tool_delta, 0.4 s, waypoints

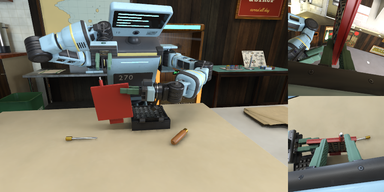R -162 95 653, 9 66 -74, -99 0 -12, 34. L -82 183 622, -100 -5 -4, 4 5 -100, 14. Base. Camera 373, 0 32 95, 100 0 0

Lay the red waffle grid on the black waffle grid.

R498493498500490500500 L500492499498495517486 B500500500
